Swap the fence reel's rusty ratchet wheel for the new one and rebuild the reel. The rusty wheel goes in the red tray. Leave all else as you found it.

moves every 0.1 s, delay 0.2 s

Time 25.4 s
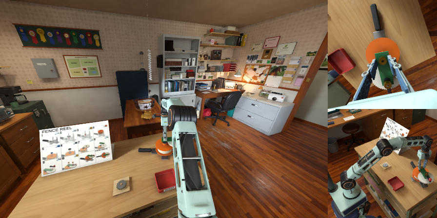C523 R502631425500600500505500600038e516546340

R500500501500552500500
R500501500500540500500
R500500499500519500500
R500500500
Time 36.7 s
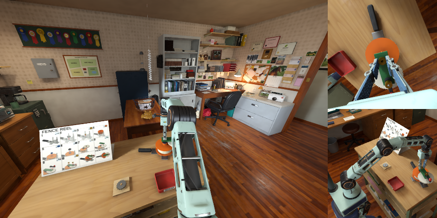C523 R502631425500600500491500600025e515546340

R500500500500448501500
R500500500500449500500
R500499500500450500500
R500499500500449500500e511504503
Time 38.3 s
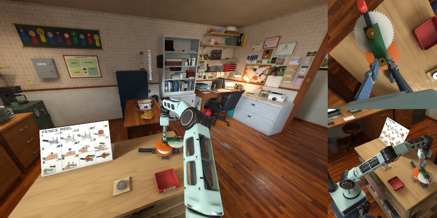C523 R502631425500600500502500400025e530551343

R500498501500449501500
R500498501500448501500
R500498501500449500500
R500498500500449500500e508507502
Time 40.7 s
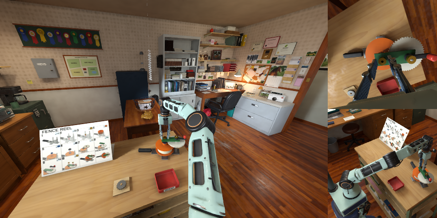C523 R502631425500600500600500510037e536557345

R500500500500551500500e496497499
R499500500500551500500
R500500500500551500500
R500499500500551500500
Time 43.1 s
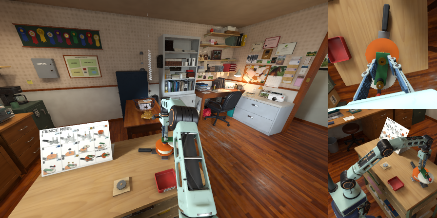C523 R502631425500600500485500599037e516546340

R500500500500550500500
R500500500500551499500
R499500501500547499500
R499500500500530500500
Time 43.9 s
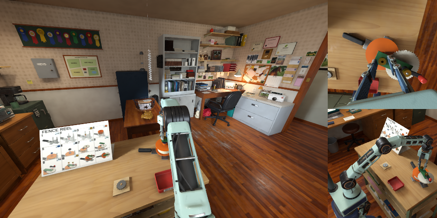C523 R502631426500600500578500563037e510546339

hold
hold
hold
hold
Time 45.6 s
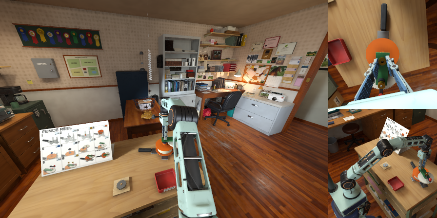C523 R502630425500600500462500593025e517546340

R500499501500449500500
R500498501500449500500
R500498501500449500500
R500498501500449500500e511505503
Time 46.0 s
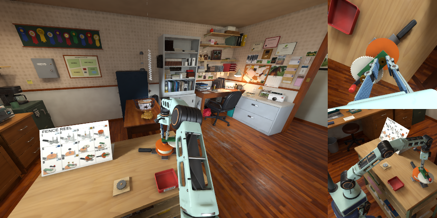C523 R502630425500600500405500532025e522547341

R500498501500449500500e511505503
R500498501500449500500e509504503
R500498501500449500500
R499498501500448500500
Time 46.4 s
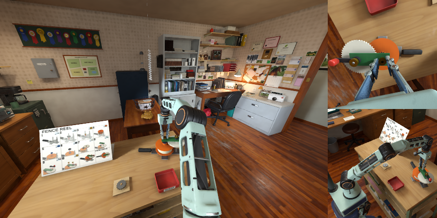C523 R502630425500600500406500466025e525549341

R499498501500448500500
R499498501500449501500
R499498501500450501500
R499498501500449501500
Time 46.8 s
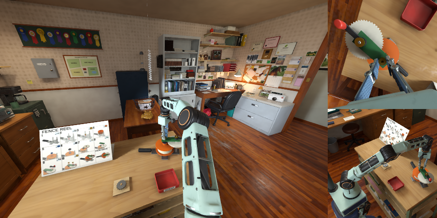C523 R502631425501600500457500410025e528550342

R499498501500448500500e509506502
R499498501500449500500
R499498500500449501500
R499497500500449501500
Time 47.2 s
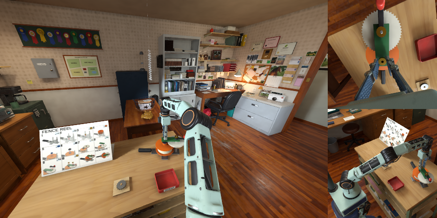C523 R502631426501600500531500405025e531552343

R499497500500449500500
R499497500500449500500
R500497500500448500500
R500497500500451500500e507507502
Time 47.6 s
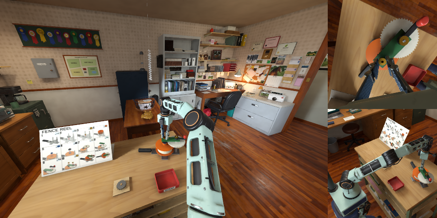C523 R502631426500600500588500452025e534555344

R500497500500471500500
R500497500500490500500
hold
hold
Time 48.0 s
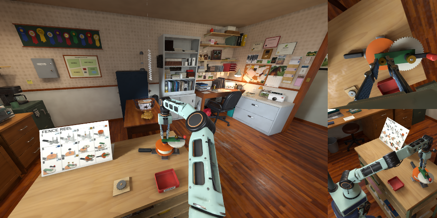C523 R502630426500600500599500515025e536557345

R500497500500500500515
R500497500500500500512
hold
hold
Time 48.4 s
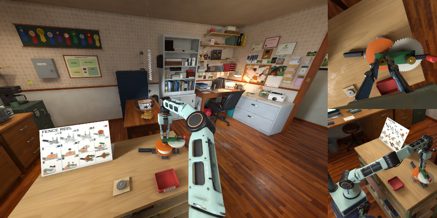C523 R502630426500600500599500516029e536557345

hold
R500502499
R500503499500503500500
R500502500500521500500
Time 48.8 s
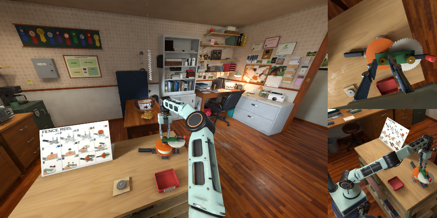C523 R502630426500600500599500516038e536557345

R500501500500541500500
R500500500500549500500
R500500500500550500500
R500500500500551500500
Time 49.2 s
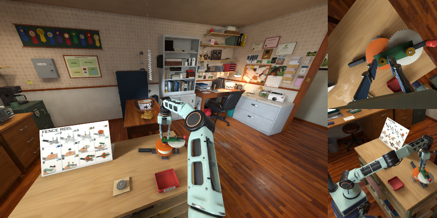C523 R502630426500600500597500475038e535556345

R500500500500552500500e496496498
R500500500500551500500
R500500500500550500500
R500500500500551500500
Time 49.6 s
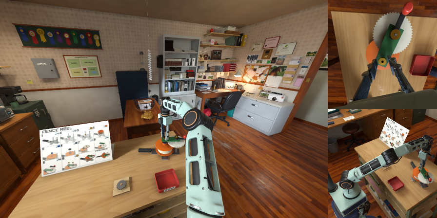C523 R502631426500600500553500415038e533554344

R500500500500551500500
R500500500500551500500
R500499500500551500500
R499500499500551500500e494497498
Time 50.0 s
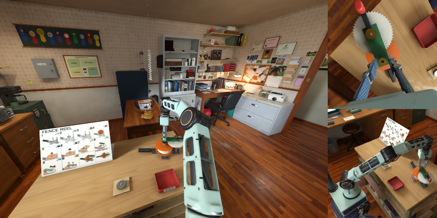C523 R502631426500600500470500405038e529551342

R500500499500551500500e495497499
R500500500500551500500
R500499500500551500500
R500500500500551500500
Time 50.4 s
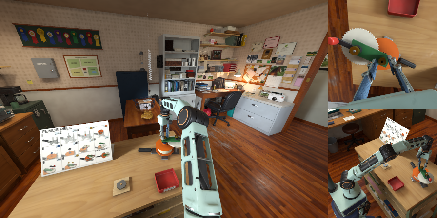C523 R502630425500600500417500444038e527549342

R500500500500551500500
R500500500500551500500
R500500500500551500500
R500500500500551500500
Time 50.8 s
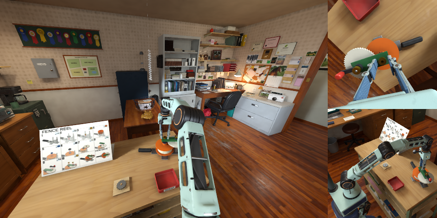C523 R502630425500600500402500518038e522548341

R500500500500551500500e494499500
R500500500500551500500e495500500
R501501500500551500500e493500500
R500500501500551500500e491499499
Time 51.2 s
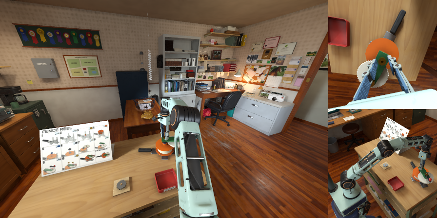C523 R502630425500600500449500586038e518547340

R500500500500551500500
R500500500500551500500
R500500500500551500500
R500499500500551500500
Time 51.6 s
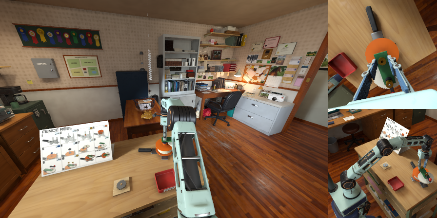C523 R502631425500600500514500599038e515546340

R501500500500547500500
R500500500500530500500
hold
hold
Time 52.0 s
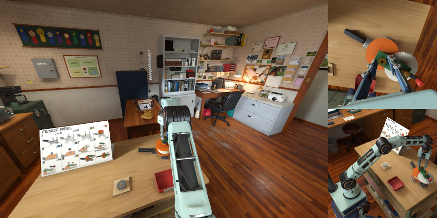C523 R502630426500600500575500566038e511546339

hold
R500500500500500500476
hold
hold
hold
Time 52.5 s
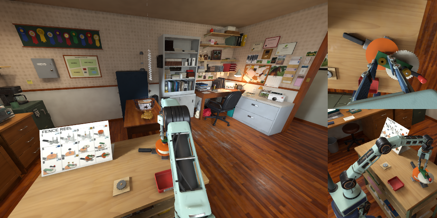C523 R502630426499600500578500563031e511546339

hold
hold
hold
hold
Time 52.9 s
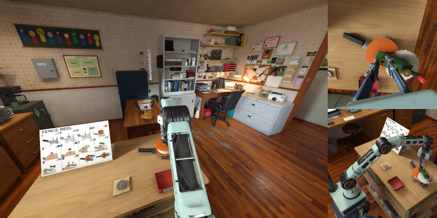C523 R502630426499600500578500563024e511546339

hold
hold
R501500501
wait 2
R501500501500478499500
R501500501500457499500
R501500501500449500500e512500501
R501500501500448500500e513500501
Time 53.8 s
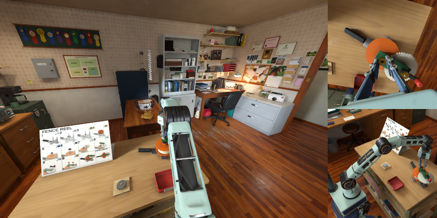C523 R502630426500600500563500578024e511546340

R501500501500448500500
R501500501500448500500
R501499501500448500500
R501499501500448500500
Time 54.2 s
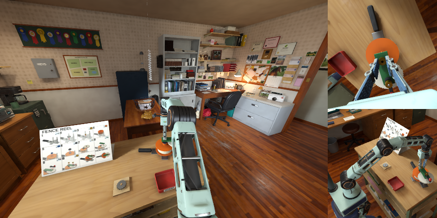C523 R502631426500600500491500600024e515547340

R501499501500448500500
R501499501500448500500
R501499501500448500500
R501499501500448500500e512504502
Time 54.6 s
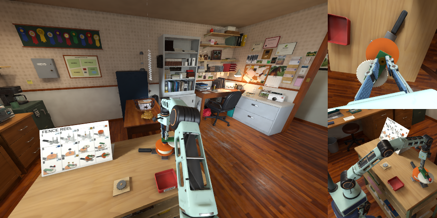C523 R502631425500600500425500566024e519547340

R501499501500448500500
R501499501500448500500
R501498501500448500500
R501498501500448500500
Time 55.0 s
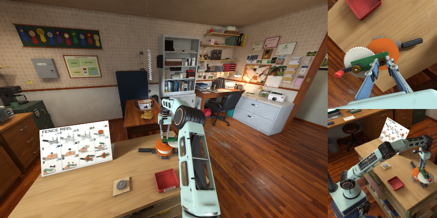C523 R502630425500600500401500485024e524548341

R501498501500449500500
R500499500500449500500
R500500500500448500500
R500499500500449500500e510506503
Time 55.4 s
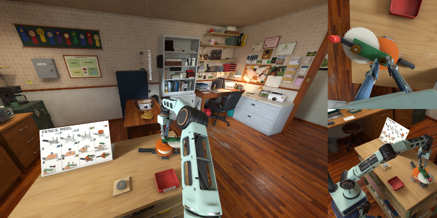C523 R502630426500600500432500426024e526549342

R500499500500449500500
R500500500500449500500
R500500500500449500500
R500500500500449500500
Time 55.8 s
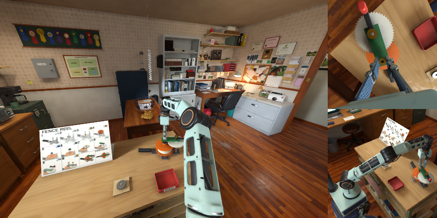C523 R502630426500600500502500400024e530551343

R500500500500449500500
R500500500500449500500
R500499500500449500500e508508503
R500499500500449500500
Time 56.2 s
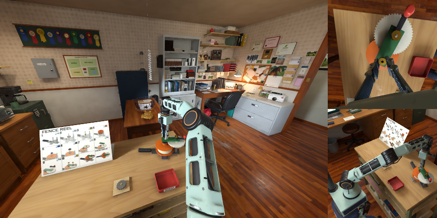C523 R502630426500600500571500430024e533553343

R501500500500449500500
R500499500500452500500
R500500500500470500500
hold
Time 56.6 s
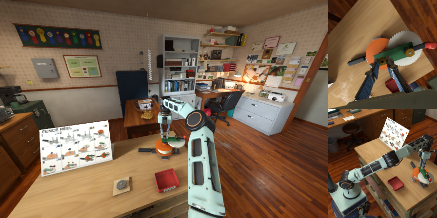C523 R502629426500600500600500499024e536556344

hold
R500500500500500500500
hold
R500499500
R500495500
R500492500
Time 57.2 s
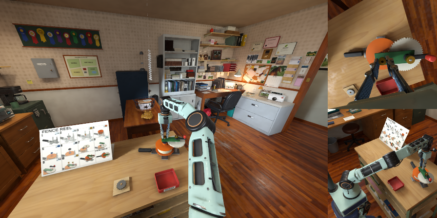C523 R502629426500600500599500516024e536556345

R500490500
R499491500
R499495500
hold
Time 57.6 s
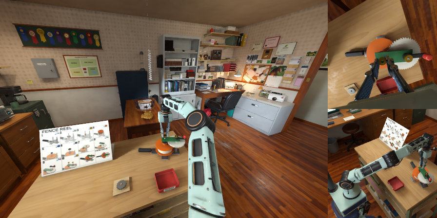C523 R502625426500600500599500516024e535555344

R500500500
hold
R500499500
R499495497500504500500
R498492494500509500500
R497492492500511500500
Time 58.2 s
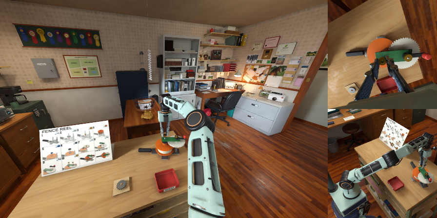C523 R502625426500600500599500516024e535555344

R496496490500512500500
R496499488499513500500
R495501487500514500500
R494502485500515500500
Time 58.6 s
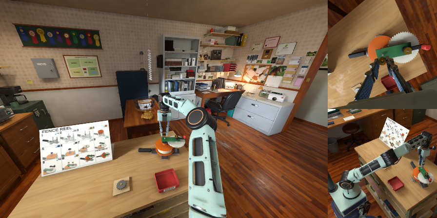C523 R500622422500600500600500498024e536550341

R493502483500515500500e507488491
R494503481499516500500e507488490
R494503481499516501500e504487489
R492503479500517501500e502486487
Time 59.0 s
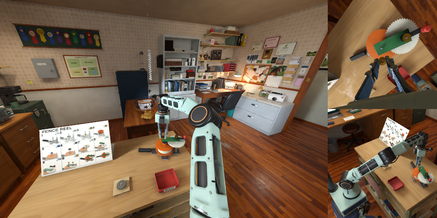C523 R498623416500600500598500479024e538546338

R492503478500517500500
R492505478500517500500
R492507479499518500500
R492508479499518500500
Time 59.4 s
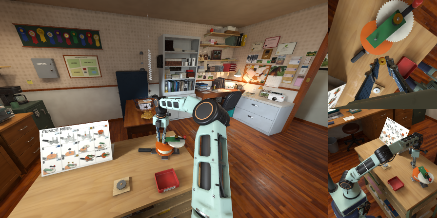C523 R495625407500600501589500455024e539540332

R490507480499518500500
R491507481500518500500
R492508483500518500500
R492509485500518500500
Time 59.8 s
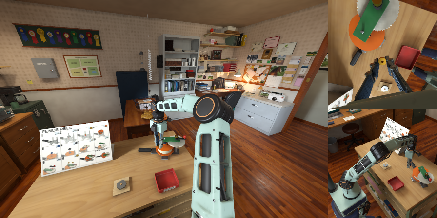C523 R491628397500600500571500430024e537533326

R491509487500518500500
R491511489500518500500
R491513489499518500500
R491516489500517501500
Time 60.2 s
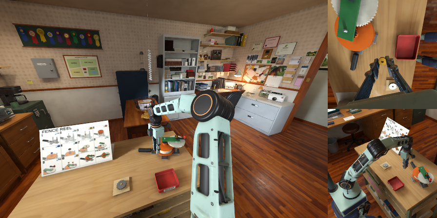C523 R487632391500600500549500413024e533530323

R492518490500516500500
R493519491500516500500
R493521493500515500500
R495522494500515500500
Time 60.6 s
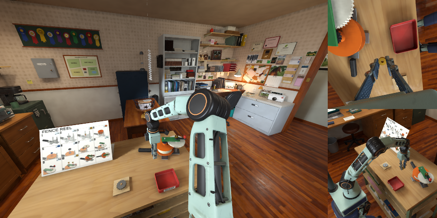C523 R484639387500600500528500404024e530529323

R496523495500514500500
R498524497500511500500e498507509
R499525499500508500500
R500527501
